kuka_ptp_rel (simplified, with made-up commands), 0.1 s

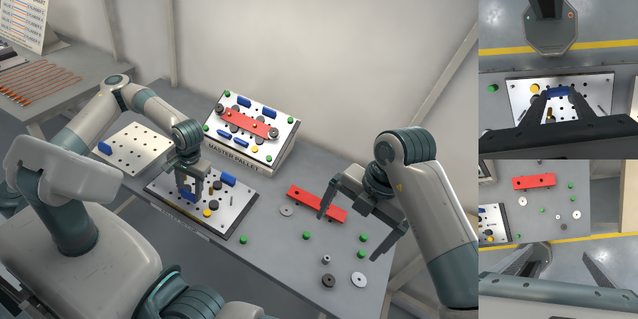R joints 149 69 -111 115 -57 112 -117, 402 -422 312, 0 0 -100, -25 -97 0, 128. L joints 94 23 -82 128 99 -96 -69, 420 46 90, 0 1 -100, -9 100 1, 57. Torso joints 623. Base. Camera -45 -347 867, 64 31 -71, 52 -85 9

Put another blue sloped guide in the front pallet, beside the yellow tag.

L: PTP_REL {A1 -0.45, A2 -0.14, A3 -0.29, A4 0.07, A5 -0.62, A6 0.16, A7 -0.33}
L: GRIP(46.8)
